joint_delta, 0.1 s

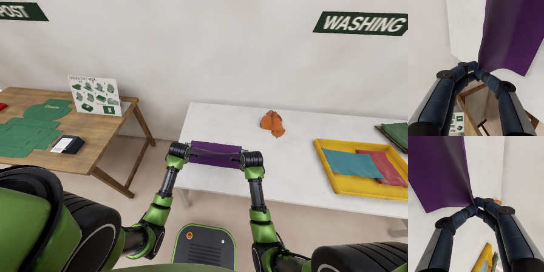R joints -11 -3 115 -3 -97 12, 568 -157 132, 82 -2 -57, 57 -2 82, 0, tips 0 -5 146, 12 4 147, -12 2 147. L joints -8 -3 115 -2 -97 6, 569 166 131, 82 -2 -58, -58 2 -82, 0, tips 0 5 146, 12 -5 147, -12 -4 148. Torso joints 642. Base. Head 8 52. Camera 107 10 861, 61 9 -79, 14 -99 0

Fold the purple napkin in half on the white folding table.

R505522464502499496500t500515492i500488494m500487494 L501522465500497498501t500485492i500512495m500514493 B500500500
